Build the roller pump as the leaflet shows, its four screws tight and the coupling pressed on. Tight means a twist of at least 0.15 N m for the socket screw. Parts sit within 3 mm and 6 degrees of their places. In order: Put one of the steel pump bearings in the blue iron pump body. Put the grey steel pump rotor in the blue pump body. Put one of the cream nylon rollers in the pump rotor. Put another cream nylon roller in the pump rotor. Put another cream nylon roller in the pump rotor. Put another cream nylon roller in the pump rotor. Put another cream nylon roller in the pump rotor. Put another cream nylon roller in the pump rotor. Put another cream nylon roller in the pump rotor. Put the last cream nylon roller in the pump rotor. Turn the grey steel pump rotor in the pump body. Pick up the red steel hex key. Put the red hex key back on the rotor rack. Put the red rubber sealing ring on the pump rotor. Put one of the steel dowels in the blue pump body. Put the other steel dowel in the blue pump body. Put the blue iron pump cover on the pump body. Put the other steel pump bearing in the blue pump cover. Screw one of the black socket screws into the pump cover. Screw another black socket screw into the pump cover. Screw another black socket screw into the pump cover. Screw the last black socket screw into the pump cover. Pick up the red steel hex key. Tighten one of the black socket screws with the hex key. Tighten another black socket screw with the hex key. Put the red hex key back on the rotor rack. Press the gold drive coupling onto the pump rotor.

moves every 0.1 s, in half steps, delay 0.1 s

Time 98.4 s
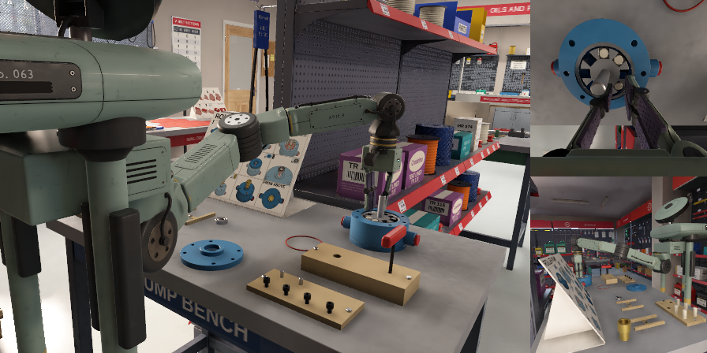C513 R574571508500600500421500561022e488529492

R490420499500500500497
R473414500
R439442503e445468509
R407478504
R393502504
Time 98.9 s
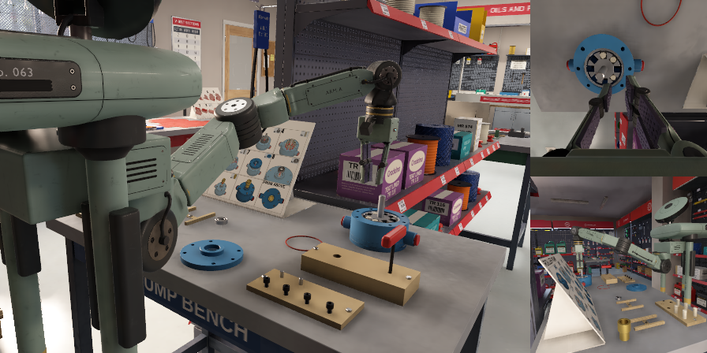C513 R565553508500600501421500561022e478521492

R389508503e378492531
R389512503
R388512505498500501504
R389512503e390504507
R389510503
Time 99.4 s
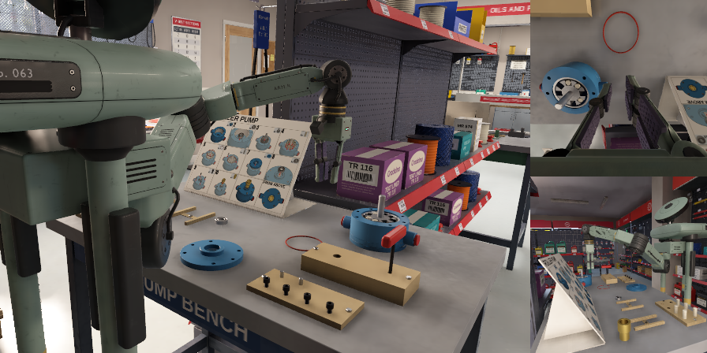C513 R536555509501600501421500561026e447520498

R388510505
R388512507e393512488
R388514507
R389512503
R391510504499500502503e402520472
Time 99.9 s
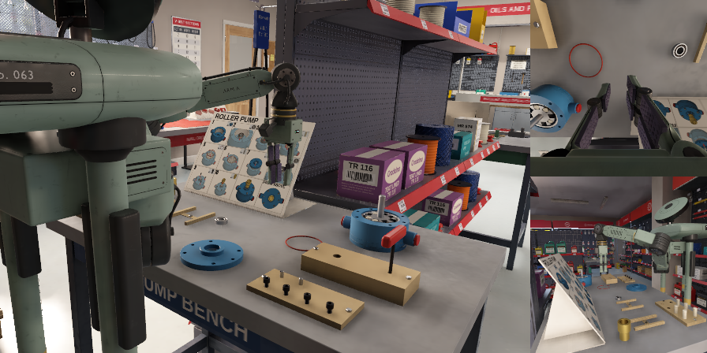C513 R507558510501600501421500561026e419524494

R386510504
R384510504498500501497
R388512505e410530459
R392512506e415510442
R389510503e415500427
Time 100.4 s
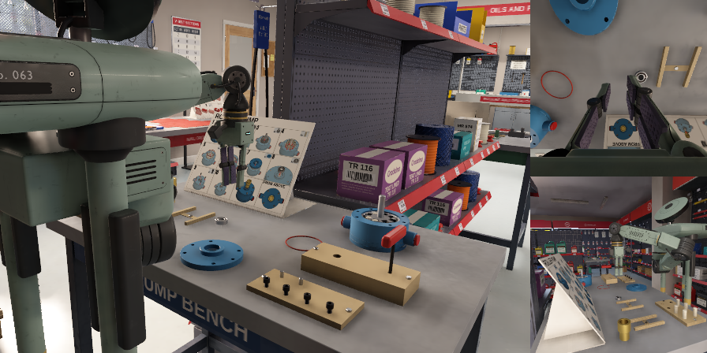C513 R477560512501600500421500561024e393530483

R391510502e425506428
R390510506e429498421
R392512506e437504423
R393512504499500502504e446500422
R393512504e453500420
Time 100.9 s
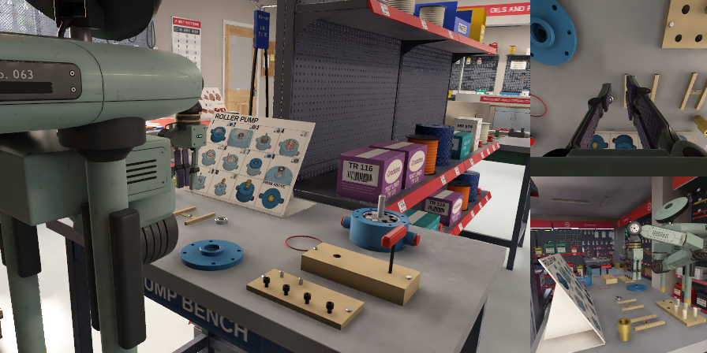C513 R448563513501600500421501561024e375531462

R388510505e458506423
R390508506500500500497e466498423
R390508506e471498429
R393506504
R393512504e478512446
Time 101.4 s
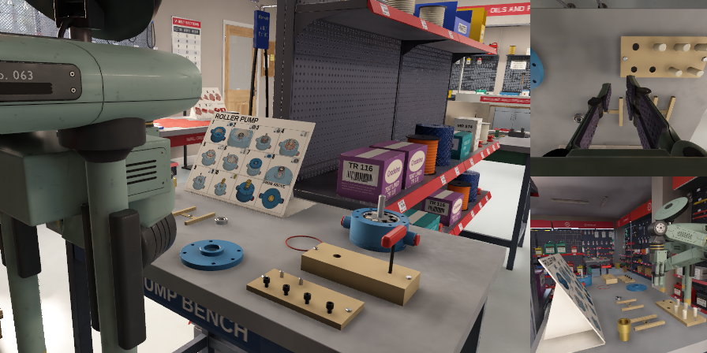C513 R419566514501600500421501561024e366532443

R405530504e478532460
R422548502e475572485
R457562504e479588502
R484564504e488572507
R500548500e494550507
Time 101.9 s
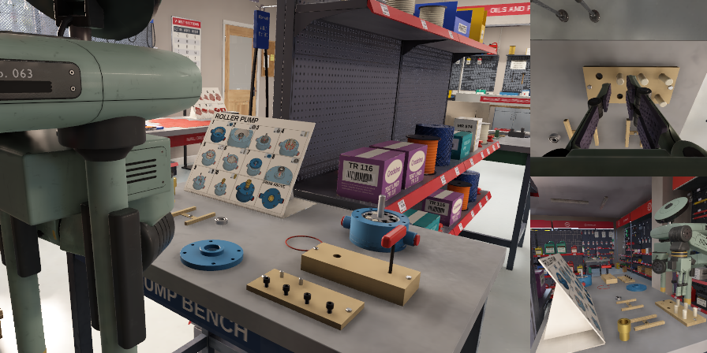C513 R399577515501600500421501561024e360548439

R504532499
R502514501e499520504
hold
hold
hold
